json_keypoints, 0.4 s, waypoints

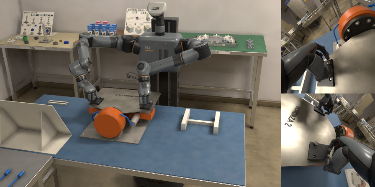R 579 -297 122, -2 -2 -100, 47 88 -2, 8, tips 17 29 107, 25 64 109, 6 44 75, -13 40 66. L 572 17 125, 1 -1 -100, -93 -37 0, 8, tips 17 -29 108, 25 -63 109, 6 -44 75, -13 -40 67. Base. Camera 2228 515 990, -87 -27 -41, -28 96 -3
{"right": {"points": [581.1, -295.3, 241.7, 572.2, -309.7, 122.1, 585.6, -284.6, 121.4], "thumb": [17.2, 28.8, 107.2], "index": [25.5, 63.8, 108.9], "middle": [5.6, 43.7, 74.8], "ring": [-13.1, 40.0, 66.2]}, "left": {"points": [570.5, 18.9, 244.5, 558.6, 12.0, 124.5, 584.8, 22.4, 124.6], "thumb": [17.1, -28.8, 107.6], "index": [25.4, -63.2, 109.0], "middle": [5.6, -43.6, 74.5], "ring": [-13.1, -40.1, 66.5]}, "base": [0.0, 0.0, 0.000]}

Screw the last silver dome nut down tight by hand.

{"right": {"points": [578.9, -291.7, 242.1, 579.9, -307.7, 122.3, 573.0, -279.9, 122.0], "thumb": [17.0, 28.4, 107.2], "index": [25.7, 63.9, 108.9], "middle": [5.6, 43.8, 74.7], "ring": [-13.3, 40.1, 65.8]}, "left": {"points": [567.4, 17.0, 243.9, 561.8, 4.0, 123.9, 573.9, 29.4, 123.9], "thumb": [17.2, -28.0, 107.5], "index": [24.9, -63.3, 108.9], "middle": [5.6, -43.7, 74.6], "ring": [-13.1, -40.1, 66.6]}}
